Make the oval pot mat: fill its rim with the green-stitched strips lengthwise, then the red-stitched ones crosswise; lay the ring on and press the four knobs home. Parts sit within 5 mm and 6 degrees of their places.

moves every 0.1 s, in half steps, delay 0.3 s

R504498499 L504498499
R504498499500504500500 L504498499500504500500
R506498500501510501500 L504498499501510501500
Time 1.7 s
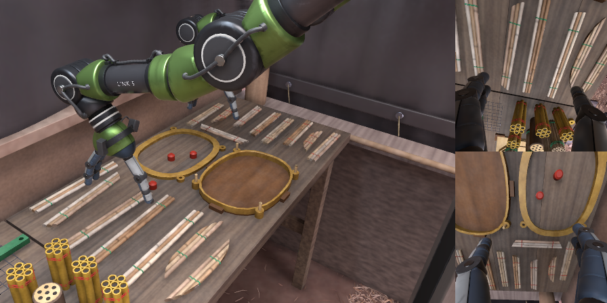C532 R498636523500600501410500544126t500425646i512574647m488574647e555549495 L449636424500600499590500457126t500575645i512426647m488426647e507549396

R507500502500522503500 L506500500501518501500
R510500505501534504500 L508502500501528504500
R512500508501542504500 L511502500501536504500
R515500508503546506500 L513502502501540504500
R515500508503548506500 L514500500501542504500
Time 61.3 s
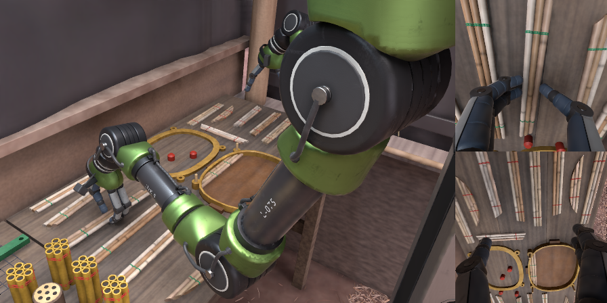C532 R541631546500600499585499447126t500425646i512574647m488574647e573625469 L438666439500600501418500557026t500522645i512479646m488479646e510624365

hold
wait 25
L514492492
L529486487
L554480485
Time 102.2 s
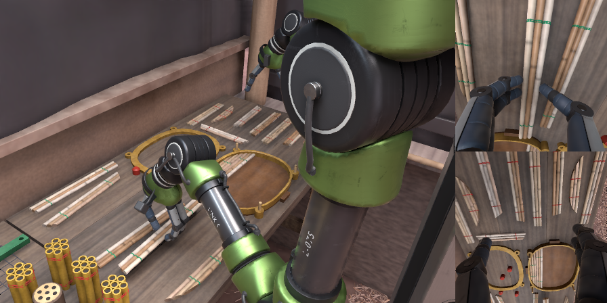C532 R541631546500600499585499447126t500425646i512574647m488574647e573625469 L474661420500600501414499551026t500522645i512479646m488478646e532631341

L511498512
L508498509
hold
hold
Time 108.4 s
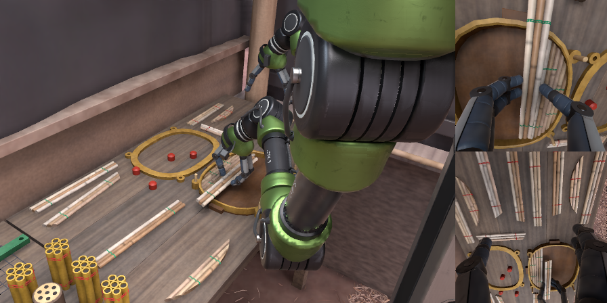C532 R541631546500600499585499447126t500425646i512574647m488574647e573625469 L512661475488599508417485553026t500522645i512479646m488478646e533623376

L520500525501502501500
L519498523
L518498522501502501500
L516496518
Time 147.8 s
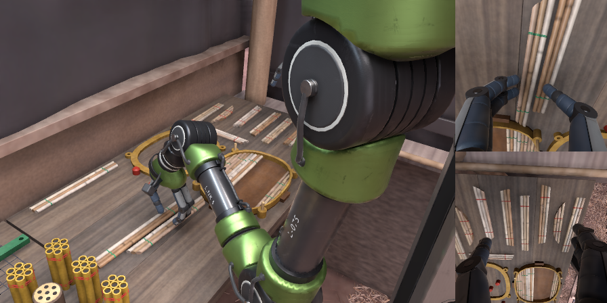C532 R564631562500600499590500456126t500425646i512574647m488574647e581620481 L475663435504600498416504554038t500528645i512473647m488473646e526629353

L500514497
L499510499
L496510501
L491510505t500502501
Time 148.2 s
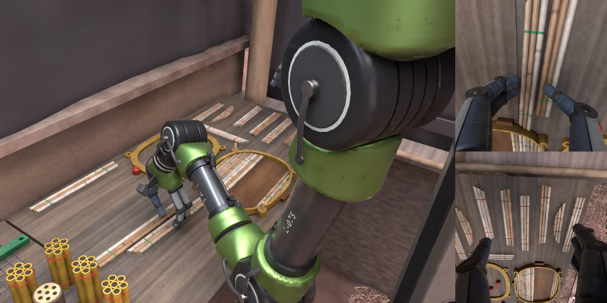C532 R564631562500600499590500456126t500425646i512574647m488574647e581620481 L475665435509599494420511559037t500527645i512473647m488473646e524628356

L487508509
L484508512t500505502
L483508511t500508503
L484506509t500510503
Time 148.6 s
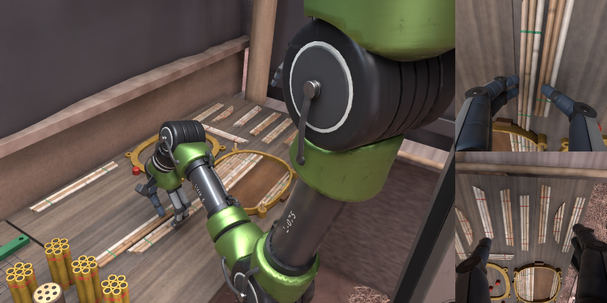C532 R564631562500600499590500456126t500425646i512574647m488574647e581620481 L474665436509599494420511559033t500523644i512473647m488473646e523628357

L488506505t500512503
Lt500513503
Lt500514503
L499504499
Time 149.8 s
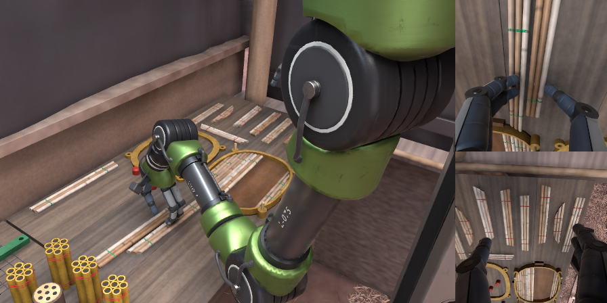C532 R564631562500600499590500456126t500425646i512574647m488574647e581620481 L471666438510599494420512559039t500530645i512473646m488473646e521627359

L526494478
L529498476
L531500477
L528502477
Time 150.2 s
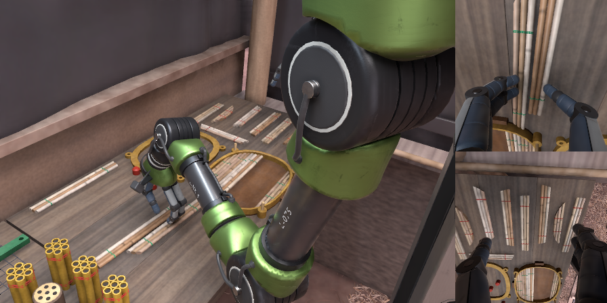C532 R564631562500600499590500456126t500425646i512574647m488574647e581620481 L472664437510599494420512559038t500529645i512473646m488473646e522628358

L522500482
L515500486
L509500492
hold
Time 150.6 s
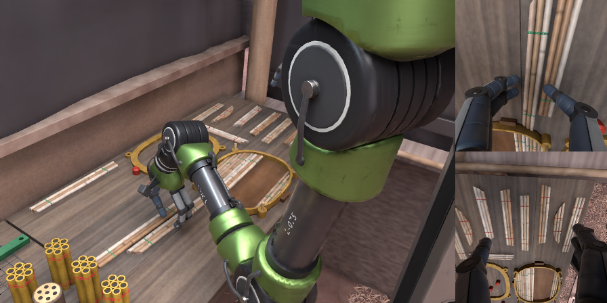C532 R564631562500600499590500456126t500425646i512574647m488574647e581620481 L477664434510599494420512559038t500529645i512473646m488473646e525629354

L503500497
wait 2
L503504497
L504508496
L504510496
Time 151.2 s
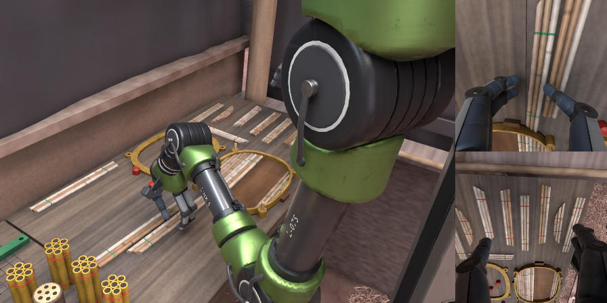C532 R564631562500600499590500456126t500425646i512574647m488574647e581620481 L478665433510599494420512559038t500529645i512473646m488473646e526629353

hold
L500504497
L497502500
L491502503
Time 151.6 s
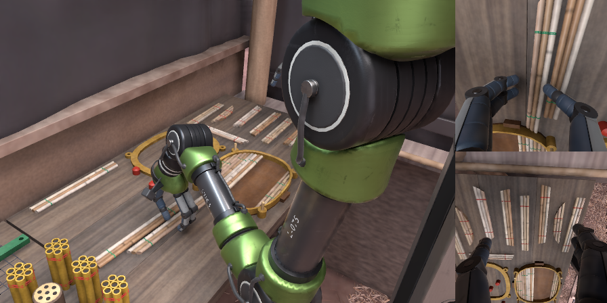C532 R564631562500600499590500456126t500425646i512574647m488574647e581620481 L478666433510599494420511559038t500528645i512473646m488473646e526629352

L487502507
L484500509
L483500511
L484500509
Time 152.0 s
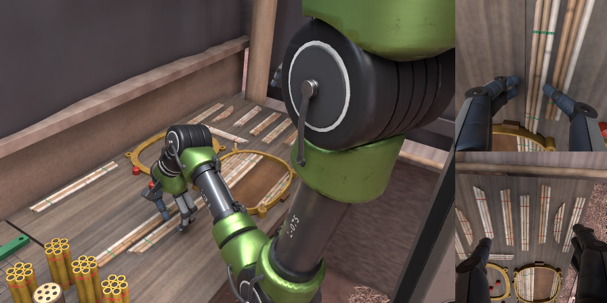C532 R564631562500600499590500456126t500425646i512574647m488574647e581620481 L477666433510599494420512559038t500528645i512473646m488473646e525629353

L486500508
L490500507
L493500504
hold
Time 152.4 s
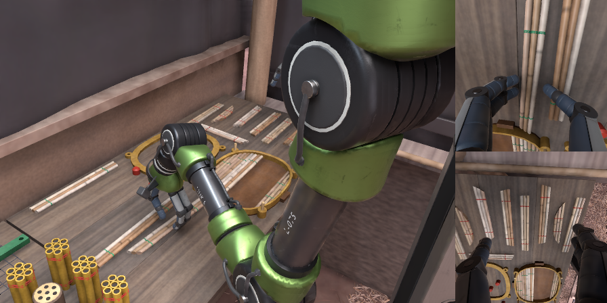C532 R564631562500600499590500456126t500425646i512574647m488574647e581620481 L475666435510599493420512559038t500528645i512473646m488473646e524629355

hold
hold
hold
L503498497
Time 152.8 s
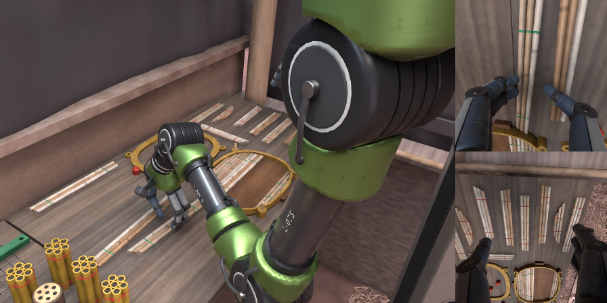C532 R564631562500600499590500456126t500425646i512574647m488574647e581620481 L474667436510599494420512559038t500528645i512473646m488473646e523628356

L507498493503502503500
L512500489504502507500
L516500485505502509500
L515504486508500512500
L512506489509500513500
L507508493508500512500
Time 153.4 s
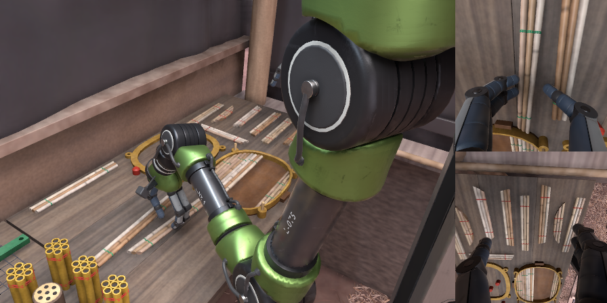C532 R564631562500600499590500456126t500425646i512574647m488574647e581620481 L475667435507600495421509560038t500528645i512473646m488473646e525629354

L504506496507500507500
L503502497504500504500
hold
hold
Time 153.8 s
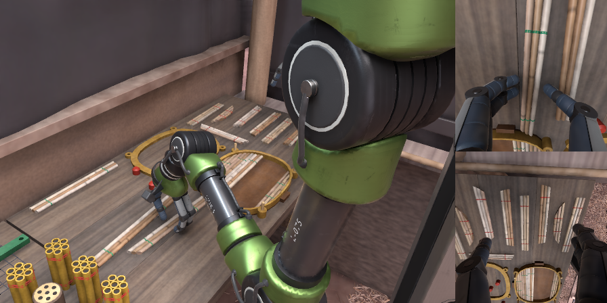C532 R564631562500600499590500456126t500425646i512574647m488574647e581620481 L476668434501600499420501560038t500528645i512473646m488473646e528630349

Lt500496500i500504500m500504500
L500500497t500495500i500505500m500505500
Lt500495500
hold
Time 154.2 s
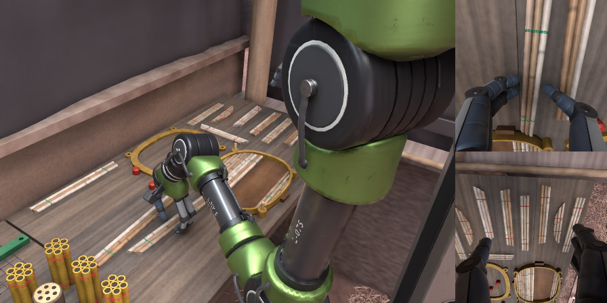C532 R564631562500600499590500456126t500425646i512574647m488574647e581620481 L476668434500600500420500560037t500528645i512473646m488474646e528630349

Lt500491497i500507498m500507498
Lt500489497i500509498m500509498
Li500508498m500508498
Lt500492498
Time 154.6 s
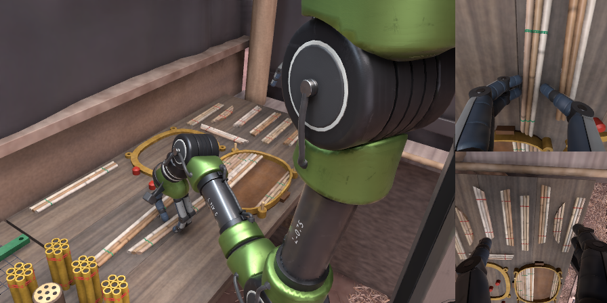C532 R564631562500600499590500456126t500425646i512574647m488574647e581620481 L476668434500600500420500560027t500522645i512478646m488478646e528630349

Lt500494498i500505498m500505498
Lt500495499i500504499m500504499
Lt500496499
Li500504499m500504499
Lt500497499i500503499m500503499
hold
L501504499
L500510497
Lt500496499
L500510497i500504499m500504499
Lt500494499i500506499m500506499
hold
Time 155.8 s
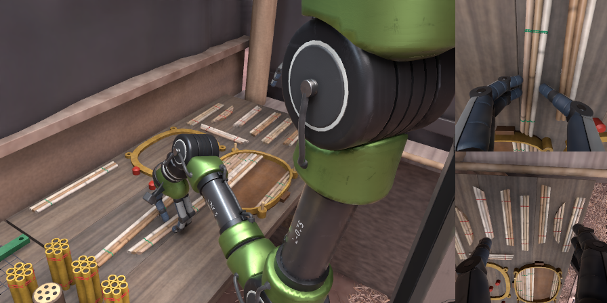C532 R564631562500600499590500456126t500425646i512574647m488574647e581620481 L476668434500600500420500560025t500521645i512479646m488479646e528630348

hold
L502504496
L502498496
L502496496t500495499
L502492496t500496499i500504499m500504499
L500488494t500497499i500503499m500503499
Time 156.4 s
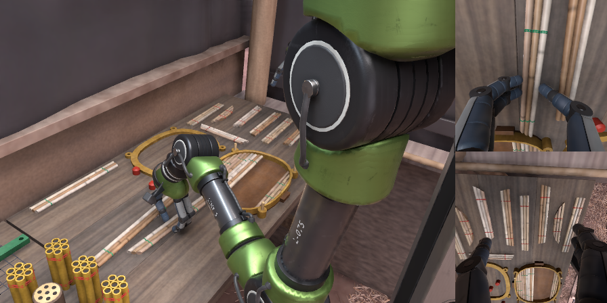C532 R564631562500600499590500456126t500425646i512574647m488574647e581620481 L476668434500600500420500560025t500521645i512479646m488479646e528630349

L502484493
L503480492t500498500
L509478492
L512478492500498500500t500504501i500498501m500497501
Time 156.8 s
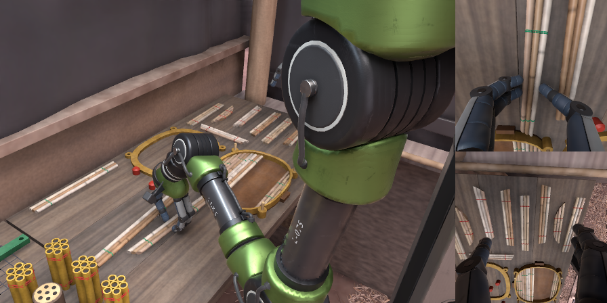C532 R564631562500600499590500456126t500425646i512574647m488574647e581620481 L476667434500600500420500560023t500520645i512480646m488480646e528630348

L514478492t500503501
L514480492
L513484493500498500500
L510488493
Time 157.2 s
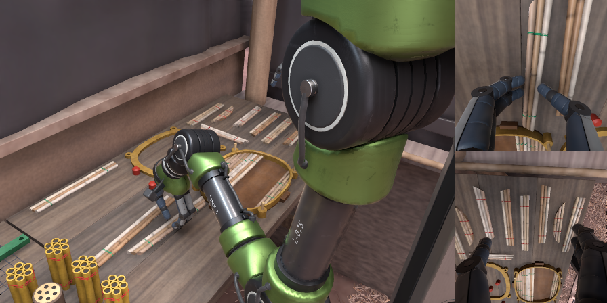C532 R564631562500600499590500456126t500425646i512574647m488574647e581620481 L477664433500600500420500560022t500520645i512481646m488481646e529630348

L507490496i500499500
L504494496
hold
hold
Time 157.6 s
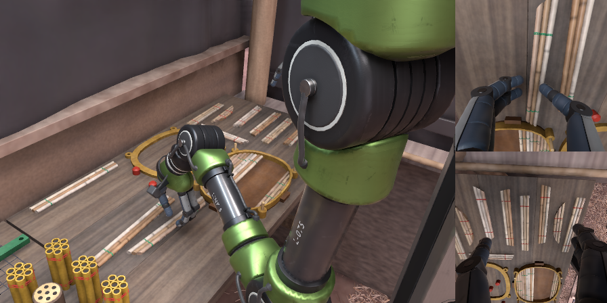C532 R564631562500600499590500456126t500425646i512574647m488574647e581620481 L479662432500600500419500559025t500522646i512480646m488479646e529630348

hold
L499502499t500507500i500494500m500494500
L496506501
L491512503
L487518504501500501500t500502500
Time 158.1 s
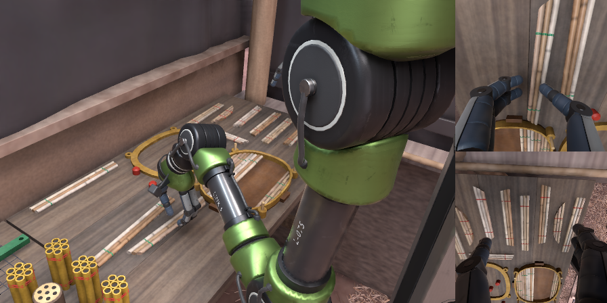C532 R564631562500600499590500456126t500425646i512574647m488574647e581620481 L479661432500600500419500559028t500523646i512478646m488478646e529630348

L486522505
L487524504501502501500
L491524503
L494522500
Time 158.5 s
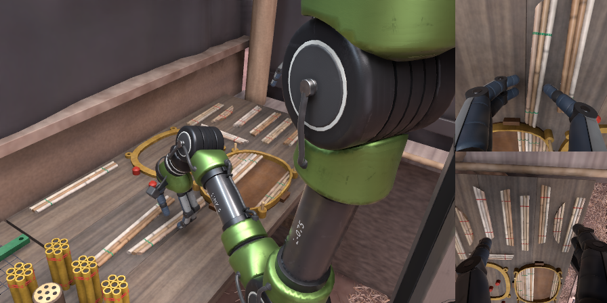C532 R564631562500600499590500456126t500425646i512574647m488574647e581620481 L478664433500600500419500559038t500528646i512473646m488473646e529630348

L499518499
L500514497
L500508497
hold
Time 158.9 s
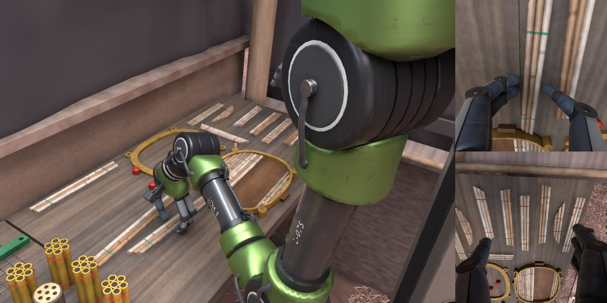C532 R564631562500600499590500456126t500425646i512574647m488574647e581620481 L476667433500600500420500560038t500528646i512473646m488473646e529630348

hold
Lt500496500i500504500m500504500
Lt500495500
Li500504500m500504500
Lt500495500i500504500m500504500
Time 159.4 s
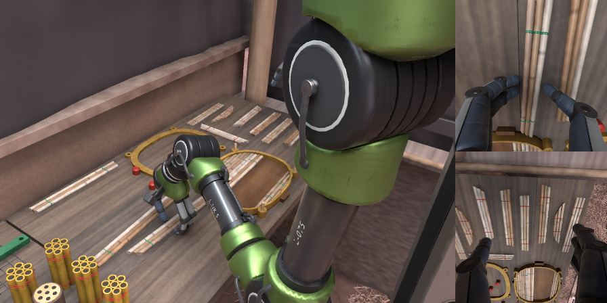C532 R564631562500600499590500456126t500425646i512574647m488574647e581620481 L476668434500600501420499560037t500528646i512473646m488473646e529630348

Lt500497499i500501500m500501500
Lt500496499i500502500m500502500
Li500502500
hold
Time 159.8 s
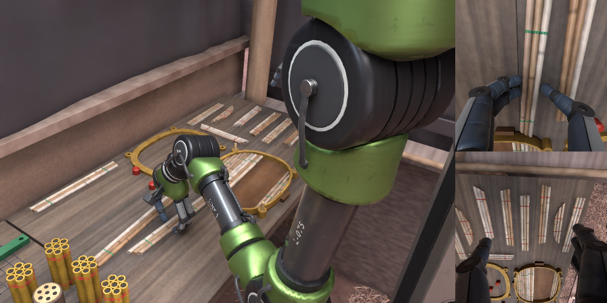C532 R564631562500600499590500456126t500425646i512574647m488574647e581620481 L476668434499600501420499560029t500524646i512478646m488478646e529630348

Lm500501500
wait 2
L501500499
L501496499
L501492499
L500488497
L499484499m500502500
L493484501500498500500
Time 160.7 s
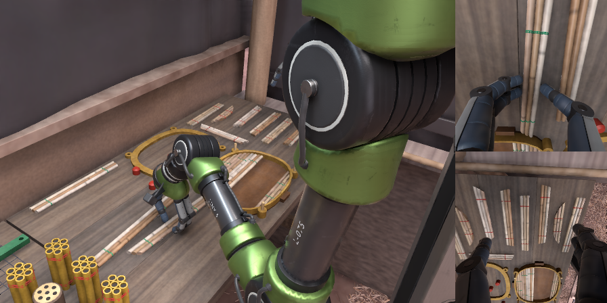C532 R564631562500600499590500456126t500425646i512574647m488574647e581620481 L476668434500600500420500560027t500523645i512479646m488479646e528630348

L488486505500496500500i500502499
L481490509500494500500
L477494511500494500500
L476498512501494501500
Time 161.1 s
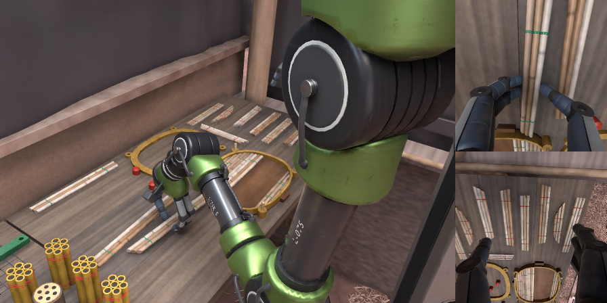C532 R564631562500600499590500456126t500425646i512574647m488574647e581620481 L476666434500600500420500559027t500523645i512479647m488479647e528630349

L474500513501494501500
L474500513501494501500
L474500513501494501500
L474500513501492499500
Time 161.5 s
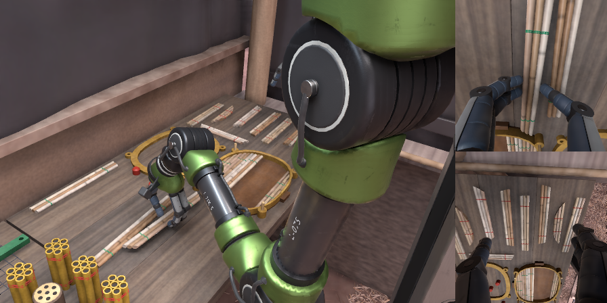C532 R564631562500600499590500456126t500425646i512574647m488574647e581620481 L472665436500600501418499557027t500523645i512479646m488479647e526629352

L473500512503492500500
L474500510
L476498509501494501500
L480498508
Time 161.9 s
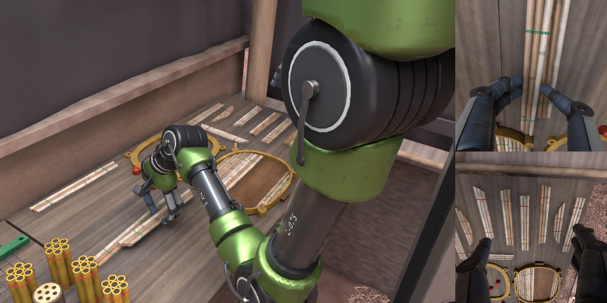C532 R564631562500600499590500456126t500425646i512574647m488574647e581620481 L468665438500600501416499554027t500523645i512479646m488479647e524629355

L483498508500494500500
L486500505
L490498504
L493500501
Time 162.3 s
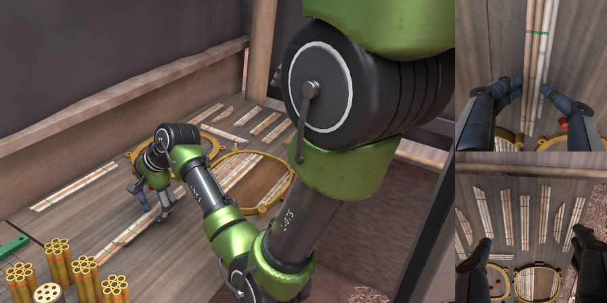C532 R564631562500600499590500456126t500425646i512574647m488574647e581620481 L464665440499600502414499551026t500523645i512479646m488479647e522628358

hold
hold
hold
L501502499
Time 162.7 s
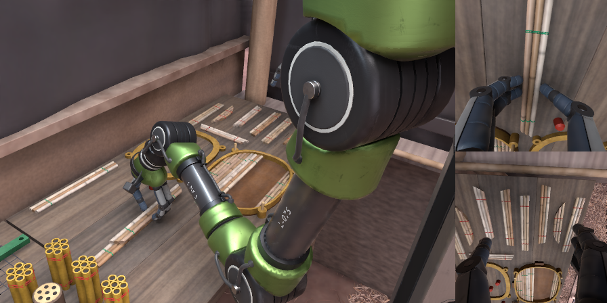C532 R564631562500600499590500456126t500425646i512574647m488574647e581620481 L462665441500600502413499550026t500523645i512479646m488479647e521627359

L501506499
L501510499
L500512497
hold
hold
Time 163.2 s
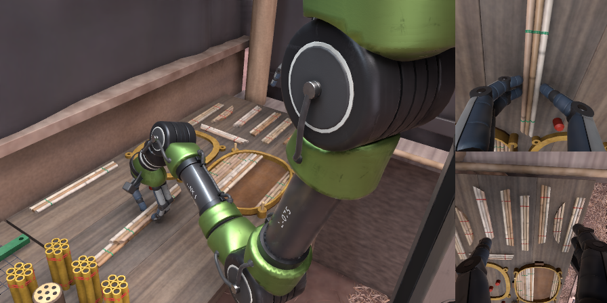C532 R564631562500600499590500456126t500425646i512574647m488574647e581620481 L462666441499600502413499550026t500523645i512479646m488479647e521627359

hold
hold
L501496499
L501492499
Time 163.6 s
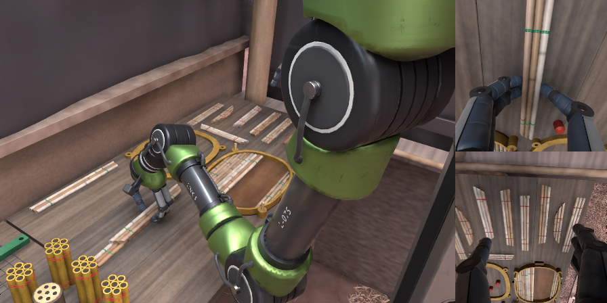C532 R564631562500600499590500456126t500425646i512574647m488574647e581620481 L462667441499600502413499550027t500523645i512479646m488479647e521628359

L504484499
L506478497
L514476495
L524478491
L534484487
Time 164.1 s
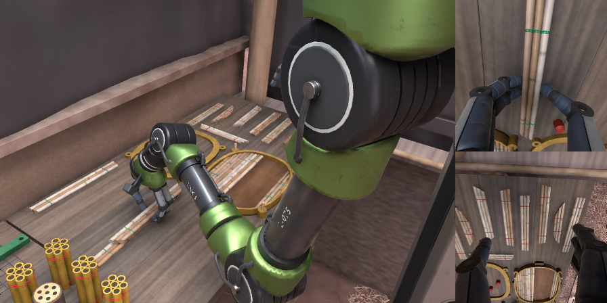C532 R564631562500600499590500456126t500425646i512574647m488574647e581620481 L463666441499600502413499550027t500523645i512479646m488479647e521627359

L540488484
L544492483499502499500
L546494482
L546494485
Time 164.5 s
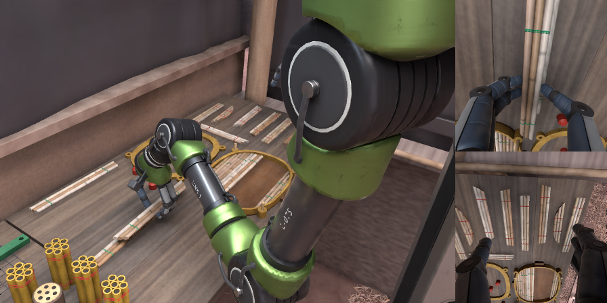C532 R564631562500600499590500456126t500425646i512574647m488574647e581620481 L467663440499600502413498550027t500523645i512479646m488479647e523628357

L543494485
L539494486
L533494488
L527494491499500499500
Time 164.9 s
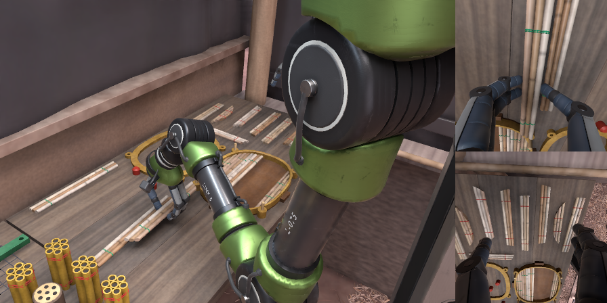C532 R564631562500600499590500456126t500425646i512574647m488574647e581620481 L474662438500600501414499550027t500523645i512479646m488479647e526629354

L522496491
hold
hold
L503498497
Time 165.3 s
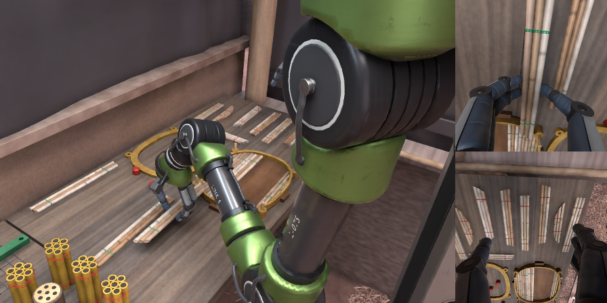C532 R564631562500600499590500456126t500425646i512574647m488574647e581620481 L478661436500600501414500550027t500523645i512479646m488479647e527629352

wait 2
L508498500
L514498503
L527498508
L534500512
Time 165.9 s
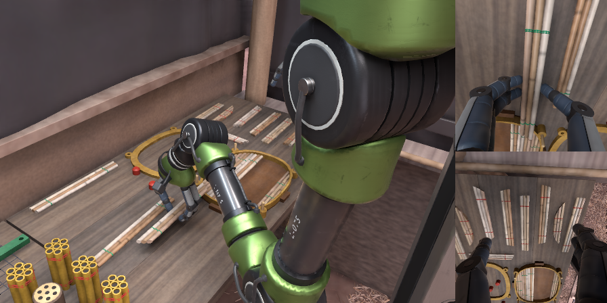C532 R564631562500600499590500456126t500425646i512574647m488574647e581620481 L479661436500600500414500550027t500523645i512479646m488479647e528630351

L546500517500502497500
L554500520
L563500526499502496500
L567500528499500496500
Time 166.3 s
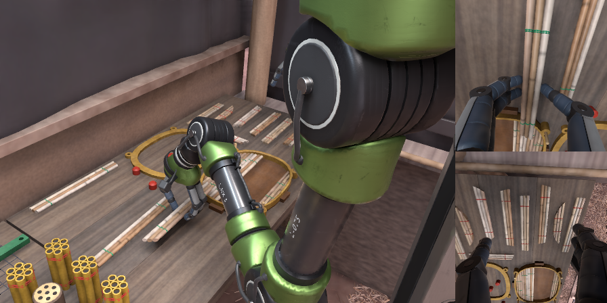C532 R564631562500600499590500456126t500425646i512574647m488574647e581620481 L484661438501600500414500551027t500523645i512479646m488479647e528630352

L570498528499500496500
L573498528499500496500
L573498528500500494500
L570500528
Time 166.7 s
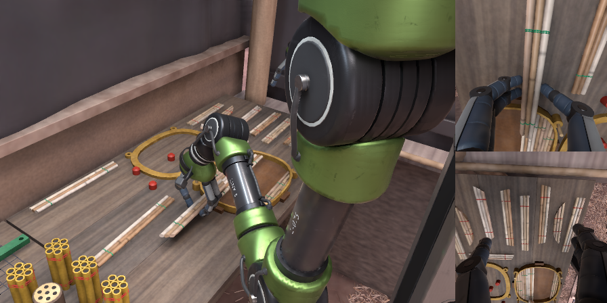C532 R564631562500600499590500456126t500425646i512574647m488574647e581620481 L494661442503600500414502551027t500523645i512479646m488479647e529629354

L568500529500502494500
L566500529499502496500
L564500533497502494500
L561500539497500494500
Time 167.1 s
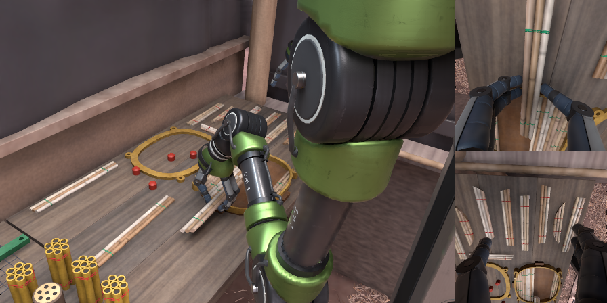C532 R564631562500600499590500456126t500425646i512574647m488574647e581620481 L505661447505600499414504551027t500523645i512479646m488479647e530629357

L561500545496500493500
L559500549496500493500
L556500551496500493500
L555500553496500493500
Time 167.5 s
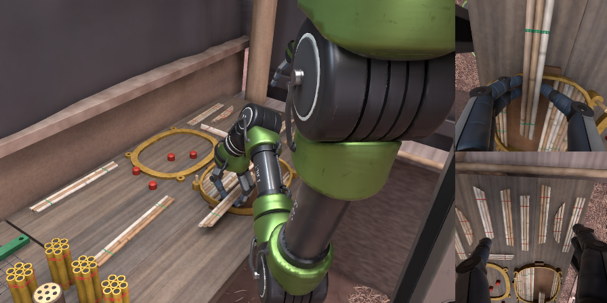C532 R564631562500600499590500456126t500425646i512574647m488574647e581620481 L514662453508600498415508552027t500523645i512479646m488479647e531627362

L553500554497500491500
L553500554
L552500553497500494500
L549500550497500494500
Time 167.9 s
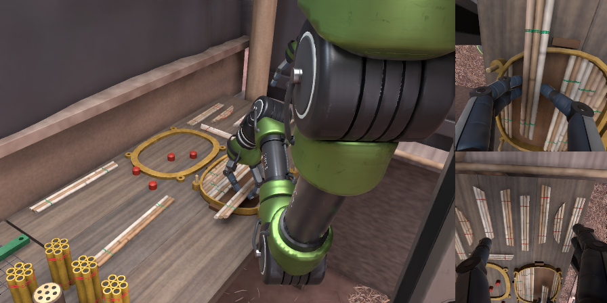C532 R564631562500600499590500456126t500425646i512574647m488574647e581620481 L523662462511599495415512551027t500523645i512479646m488479647e533625371

L544500544497500494500
L537500537497500494500
L529500528
L520500522499500496500
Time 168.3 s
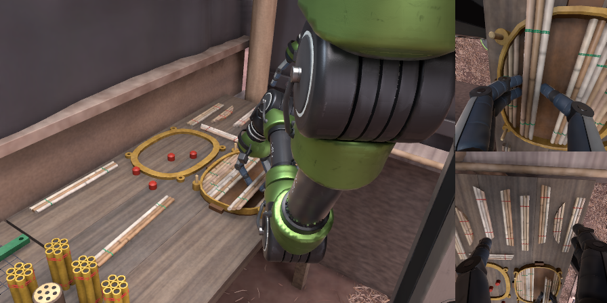C532 R564631562500600499590500456126t500425646i512574647m488574647e581620481 L531662470515599493416516551027t500523645i512479646m488479647e535621380

L514500512
hold
L503498500
hold
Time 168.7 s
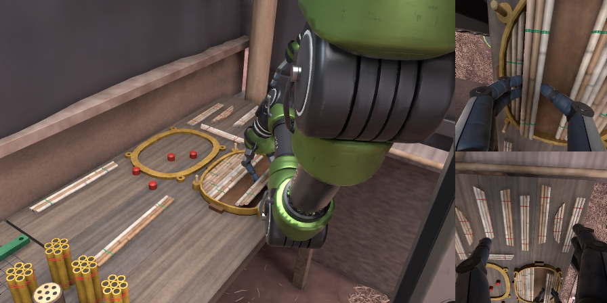C532 R564631562500600499590500456126t500425646i512574647m488574647e581620481 L535663474517598492416518551027t500523645i512479646m488479647e536619384

hold
L500506497
L500512497
L500518497
L501516499i500501500m500502499
Lt500499500i500501500m500501500
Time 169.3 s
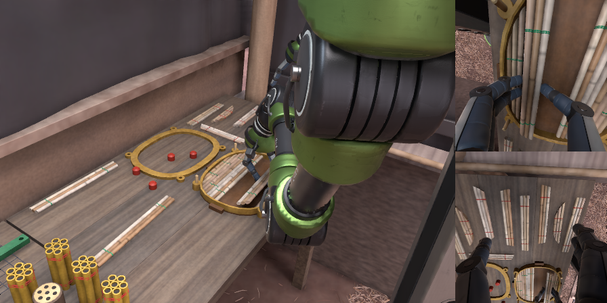C532 R564631562500600499590500456126t500425646i512574647m488574647e581620481 L535663474517598492416519551027t500523645i512479646m488479647e536619385

Lt500501500i500499500m500499500
Lt500502500i500498500m500497500
L500500497t500504500i500496500m500496500
hold
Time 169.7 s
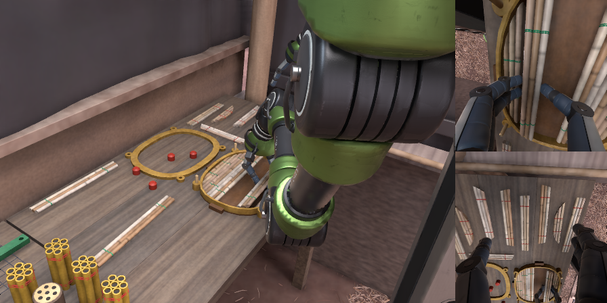C532 R564631562500600499590500456126t500425646i512574647m488574647e581620481 L535665474517598492416519551027t500523645i512479646m488479647e536619384

Lm500497500
Li500498500
Lm500498500
L503500497
